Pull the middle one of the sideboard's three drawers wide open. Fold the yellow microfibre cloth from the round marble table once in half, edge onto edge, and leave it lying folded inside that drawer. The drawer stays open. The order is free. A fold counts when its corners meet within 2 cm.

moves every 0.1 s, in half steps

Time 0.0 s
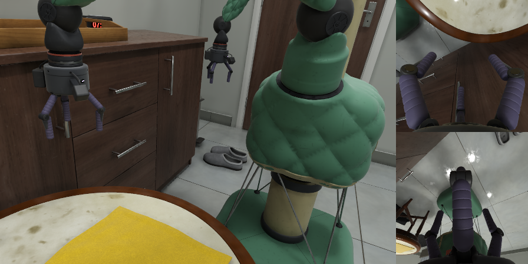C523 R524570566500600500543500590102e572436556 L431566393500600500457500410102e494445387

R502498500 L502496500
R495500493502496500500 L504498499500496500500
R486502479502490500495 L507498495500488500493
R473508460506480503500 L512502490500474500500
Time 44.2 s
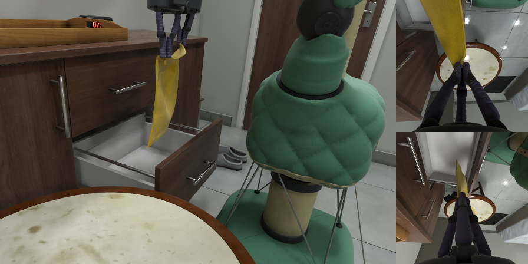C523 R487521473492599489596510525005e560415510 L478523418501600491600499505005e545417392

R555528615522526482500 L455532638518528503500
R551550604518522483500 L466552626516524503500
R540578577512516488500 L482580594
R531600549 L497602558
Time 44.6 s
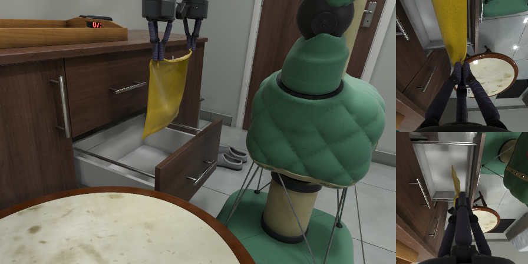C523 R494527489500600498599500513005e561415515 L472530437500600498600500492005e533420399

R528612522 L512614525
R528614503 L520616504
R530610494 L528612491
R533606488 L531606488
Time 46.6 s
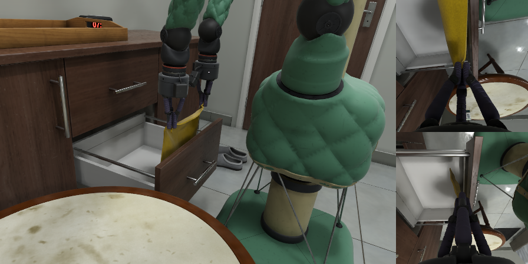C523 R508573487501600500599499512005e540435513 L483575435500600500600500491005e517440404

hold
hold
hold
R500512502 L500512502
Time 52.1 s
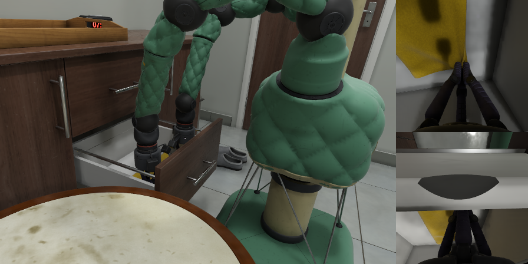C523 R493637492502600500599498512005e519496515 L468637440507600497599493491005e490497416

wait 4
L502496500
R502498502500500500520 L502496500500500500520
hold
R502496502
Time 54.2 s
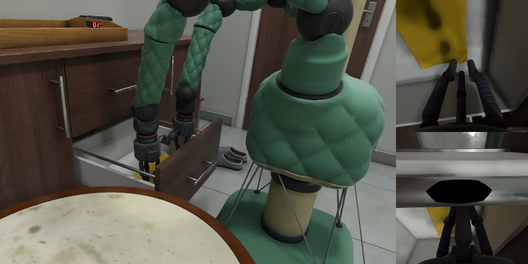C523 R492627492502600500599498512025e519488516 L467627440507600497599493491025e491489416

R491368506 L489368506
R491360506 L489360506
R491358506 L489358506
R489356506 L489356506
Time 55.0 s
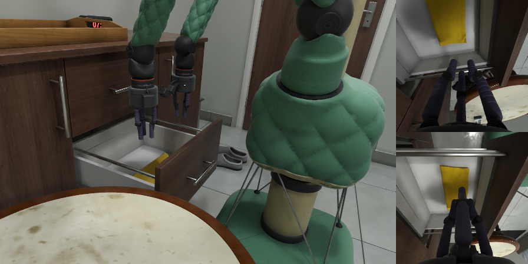C523 R489585494502600500599498512025e528452517 L463585442506600497599494491025e500455412

R493402503 L493402505
R496434501 L497434504
R498462502 L498462502
hold
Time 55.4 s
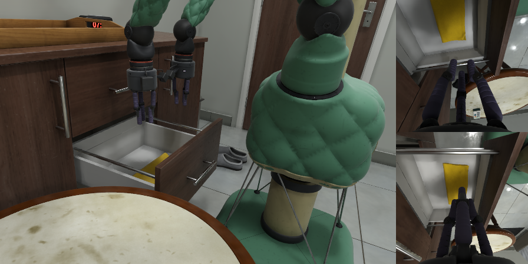C523 R488575495502600500599498512025e533443517 L462575443507600497599493491025e504447411

hold
hold
hold
L504510501500492500503
L506526501502484502506
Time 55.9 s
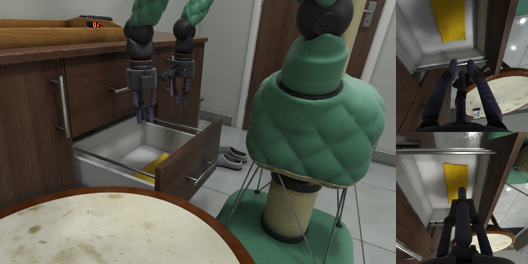C523 R488574495502600500599498512025e533443517 L462575443507600497599493491025e504447411

L508548502504470503500
L510566502505460505510
L512580502507452507500
L514588503508448510504
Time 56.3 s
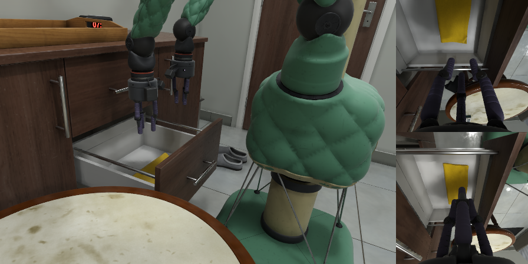C523 R488575495503600500599498512025e533443517 L463584443506600500599494509035e502453411

L514590503508446510500e482564499
L514590503508444510504e490570500
L513592505508444510500e500576502
L514590503509444508503e516582501
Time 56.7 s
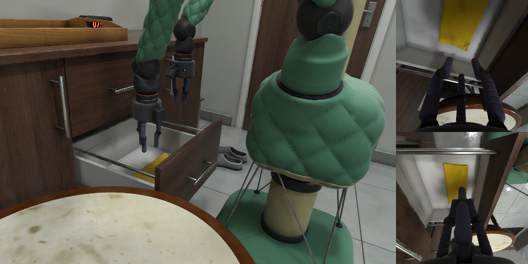C523 R488574495503600500599498512025e533443517 L465599443500600505593498537043e500463411

L512588502507446507500e531590506
L512582500507450507500e544590506
L510580500505464507500e543588508
L513580498e531588510
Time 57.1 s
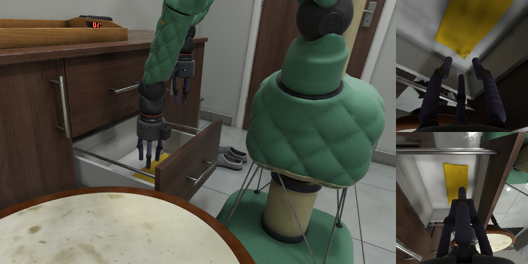C523 R488574495503600500599498512025e533443517 L466612443495600508580499561046e505476412

L511580498
L511580496
L511576496
L509566498
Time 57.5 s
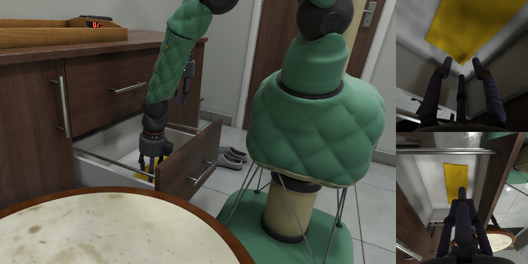C523 R488575495503600500599498512025e533443517 L468625443494599508577499564046e506488413

L506544499
hold
hold
hold
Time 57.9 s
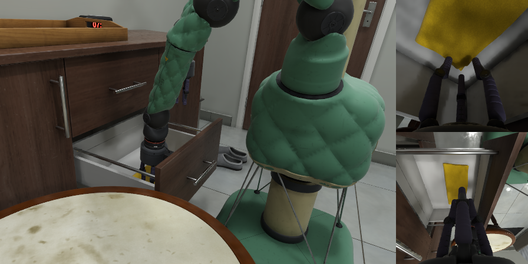C523 R488575495503600500599498512025e533443517 L469631443494599508577499564046e506493414

hold
L506502501
L512508502
L512516500
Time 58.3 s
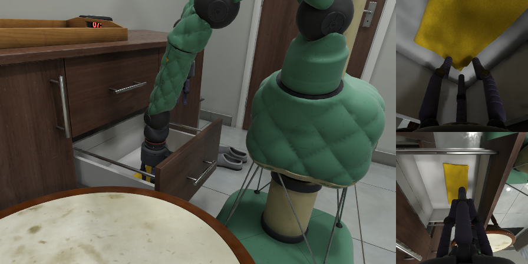C523 R488575495503600500599498512025e533443517 L469632443494599508577499563046e507494414

L511522498
L505526497
L504528499
L502524500
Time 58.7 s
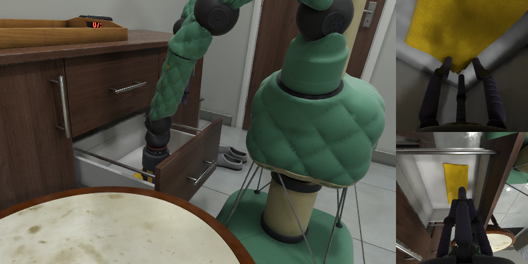C523 R488575495503600500599498512025e533443517 L470637443494599508577499563046e507498414

L500518502
L497510506
L494502509
L493498513
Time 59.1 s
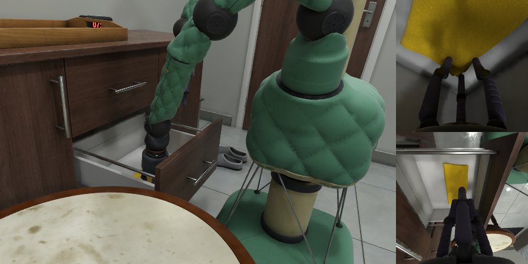C523 R488575495503600500599498512025e533443517 L470639443494599508577500563046e507500415

L493494515
L491492515
L489488514
L489488514
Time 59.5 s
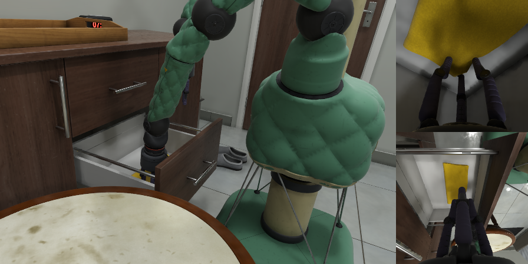C523 R488575495503600500599498512025e533443517 L468638446494599508577500564046e506500416

L491486515
L493488513
L494488511
hold
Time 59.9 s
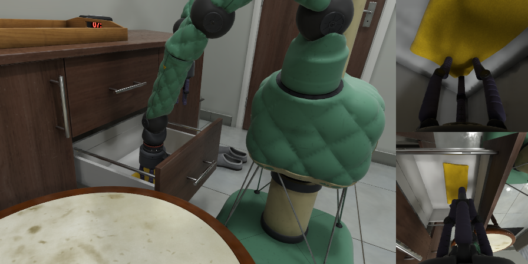C523 R488575495503600500599498512025e533443517 L467636447494599508577500563046e505499417

hold
hold
L502496502
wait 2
L500492502
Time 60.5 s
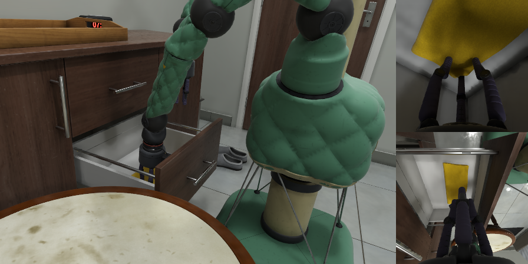C523 R488575495503600500599498512025e533443517 L467636448494599508577500563046e505499417

L497488504
L497484504
L499482504
L500482502
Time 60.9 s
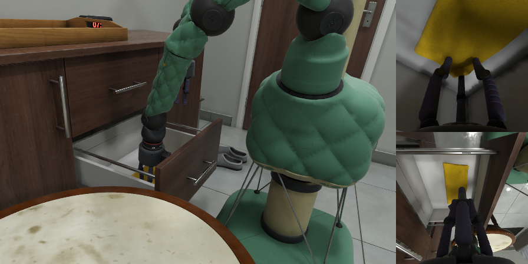C523 R488575495503600500599498512025e533443517 L466635448494599508577500563046e505498418

L502482502
L502482500
L502482498
L505480497
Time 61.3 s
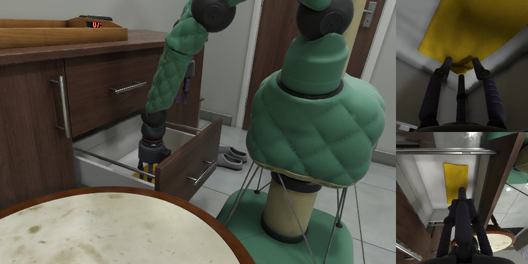C523 R488575495503600500599497512025e533443517 L466632448494599508577500563046e506496417

L505478495
L503474494
L503474494
L505480497
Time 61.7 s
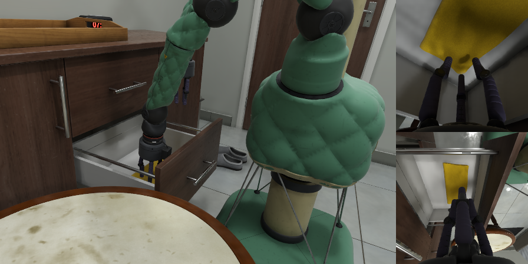C523 R488575495503600500599497512025e533443517 L466629448494599508577500563046e506493417

hold
hold
hold
hold
L498476498498504500500
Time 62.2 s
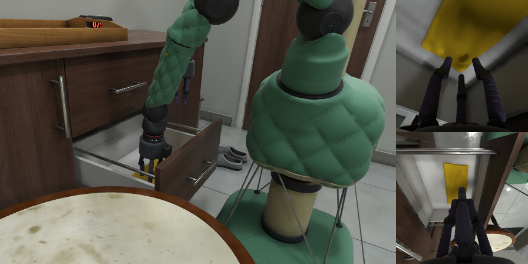C523 R488575495503600500599498512025e533443517 L467628447494599508577500563046e507492416

L496454497498508500500
L491418494496514499500
L489392492494520499500
L488370489493524497500
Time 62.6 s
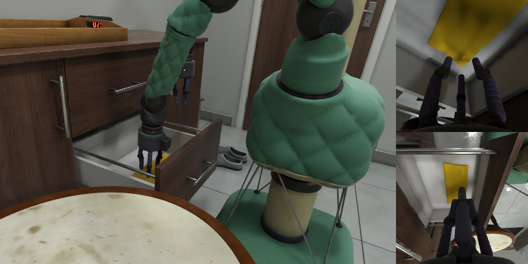C523 R488575495503600500599497512025e533443517 L466619447494600507581501559046e507484415

L488358488493526497500
L486352489493526495500
L486350489493528495500
L486352489493526495500
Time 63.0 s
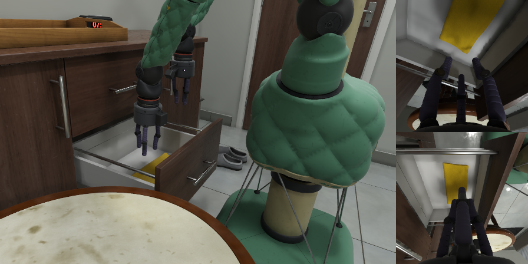C523 R488575495503600500599497512025e533443517 L463598445496600504588501547046e510467413

L488358489493526495500
L490378490493522497500
L491402492494518497500
L495438495496512497500
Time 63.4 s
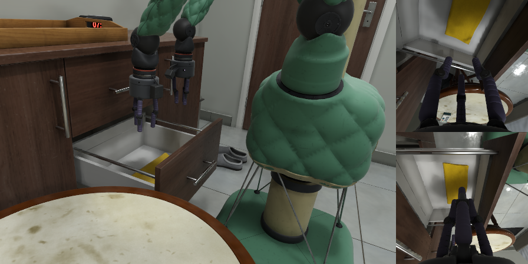C523 R488575495503600500599497512025e533443517 L461579443498600501593501536046e514454411

L498466498
hold
L502492500
hold
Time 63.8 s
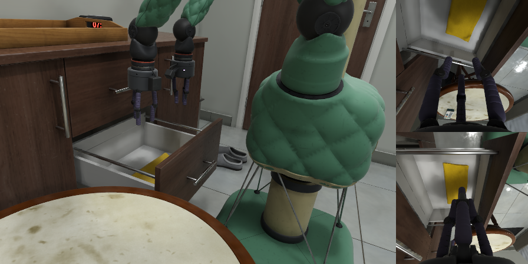C523 R488575495503600500599497512025e533443517 L461575443499600500594501533046e515452410

hold
hold
hold
hold
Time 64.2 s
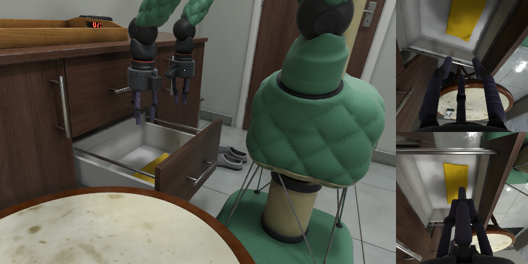C523 R488575495503600500599498512025e533443517 L461575443499600500594501533046e515452410

hold
hold
hold
hold
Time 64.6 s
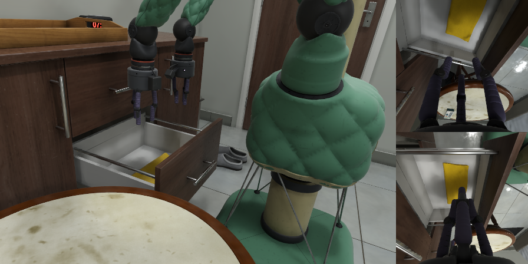C523 R488575495503600500599498512025e533443517 L461575443499600500594501533046e515452410

done
